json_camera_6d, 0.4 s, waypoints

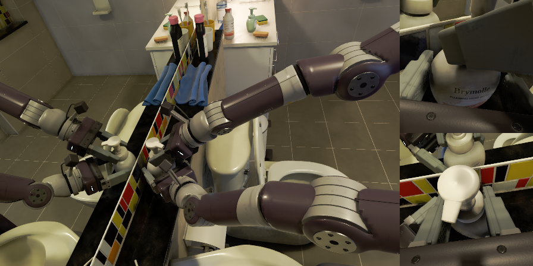R -114 57 702, -71 41 57, 16 -70 70, 43. L -111 91 734, -52 -35 78, 82 -46 34, 82. Camera 616, -13 -71 -69
{"right": {"position": [-0.114, 0.057, 0.702], "rotation": [-0.684, -0.585, -0.435, 0.158, -0.701, 0.696], "gripper": 0.043}, "left": {"position": [-0.111, 0.091, 0.734], "rotation": [-0.243, -0.816, -0.524, 0.821, -0.461, 0.336], "gripper": 0.082}}

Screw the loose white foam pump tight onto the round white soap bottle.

{"right": {"position": [-0.112, 0.060, 0.702], "rotation": [-0.669, -0.648, -0.364, 0.303, -0.685, 0.663], "gripper": 0.036}, "left": {"position": [-0.111, 0.093, 0.736], "rotation": [-0.252, -0.818, -0.518, 0.818, -0.465, 0.338], "gripper": 0.053}}
